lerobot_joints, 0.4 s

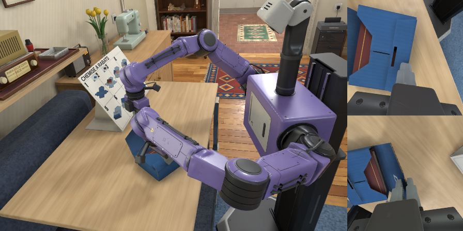R joints 135 6 42 68 -5 -96 27, 572 -80 118, 2 -2 -100, 63 -78 3, 10. L joints 110 35 79 91 -20 -107 -51, 471 84 61, -26 -22 -94, -64 77 -1, 0. Torso joints 566. Base. Camera 457 771 685, -2 -84 -54, -100 7 -7
{"right_j1.pos": 135.4, "right_j2.pos": 6.2, "right_j3.pos": 42.3, "right_j4.pos": 67.9, "right_j5.pos": -5.1, "right_j6.pos": -96.3, "right_j7.pos": 26.6, "right_grip.pos": 11, "left_j1.pos": 109.7, "left_j2.pos": 34.9, "left_j3.pos": 79.3, "left_j4.pos": 91.5, "left_j5.pos": -19.8, "left_j6.pos": -107.3, "left_j7.pos": -51.3, "left_grip.pos": 0, "t1.pos": 566.2, "forward.pos": 0.0, "left.pos": 0.0, "turn_left.pos": 0.0}

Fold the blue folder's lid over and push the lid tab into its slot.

{"right_j1.pos": 132.1, "right_j2.pos": 6.4, "right_j3.pos": 38.6, "right_j4.pos": 67.9, "right_j5.pos": -12.2, "right_j6.pos": -90.1, "right_j7.pos": 22.7, "right_grip.pos": 10, "left_j1.pos": 109.1, "left_j2.pos": 35.1, "left_j3.pos": 79.1, "left_j4.pos": 91.7, "left_j5.pos": -20.2, "left_j6.pos": -107.0, "left_j7.pos": -51.7, "left_grip.pos": 4, "t1.pos": 565.9, "forward.pos": 0.1, "left.pos": 0.0, "turn_left.pos": 0.0}
